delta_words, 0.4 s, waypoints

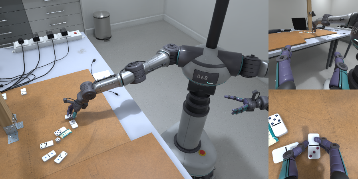R -301 713 671, -60 80 -8, -30 -13 94, 15, tips 0 -15 95, 8 7 94, -8 16 97. L 395 608 635, -100 7 4, 5 9 99, 83, tips 0 50 96, 8 -49 97, -8 -49 97. Camera 726, 0 64 77, 100 1 0

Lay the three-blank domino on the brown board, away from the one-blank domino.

R right 1 up 12 away 3 tipaway 0 close 15t500506499i500502501m500491498 L right 0
